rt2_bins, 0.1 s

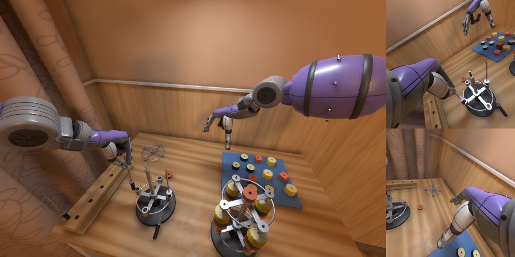R 510 -81 223, -14 22 -97, 85 53 0, 96, tips 15 -12 123, 24 104 125, 6 106 125, -10 40 66. L 401 196 212, -5 -14 -99, -93 37 0, 0, tips 15 -39 124, 17 -53 126, 7 -44 66, -10 -42 58. Base. Camera 118 0 531, 82 0 -57, 0 -100 0

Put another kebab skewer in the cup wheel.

0 128 128 128 128 128 128 0 128 128 128 128 128 128 128 128 128 128 128 128 128 128 128 128 128 128 255 128 128 128 128 128 128 128 128 128 128 128 128 128 128 128
